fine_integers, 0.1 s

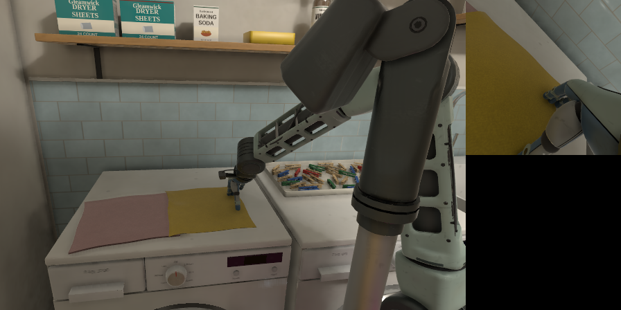R 736 228 862, 2 0 -100, 100 8 2, 81, tips 14 -11 103, 18 89 104, 4 90 105, -11 90 102, -24 88 86. Camera -96 398 1294, 93 -18 -31, -18 -98 3
73551,22822,86174,21269,22969,171,8060,1414,-1082,10317,1775,8906,10425,443,9038,10518,-1054,8997,10216,-2367,8788,8574

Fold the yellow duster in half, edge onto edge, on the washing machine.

73782,20461,85874,21288,22962,125,8060,1252,-1034,10329,1776,8898,10428,330,8961,10528,-1056,8989,10218,-2368,8783,8577
